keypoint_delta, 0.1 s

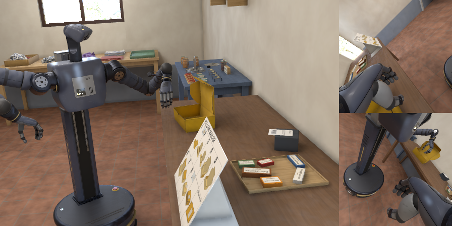R -720 603 1589, 0 100 0, 71 0 70, 42, tips 15 18 124, 21 75 126, 4 75 125, -12 75 121, -28 78 109. L -67 585 1979, 0 100 0, 9 0 100, 41, tips 15 -19 124, 21 -75 125, 4 -75 125, -12 -75 121, -27 -77 109. Base. Camera 1517, -2 31 95, 100 6 0

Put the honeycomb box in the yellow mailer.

R500500501503499502497500496t500500501l500500500 L500500501500500504499500495t500500500i500500500m500500500r500501500l500500500 B490501434
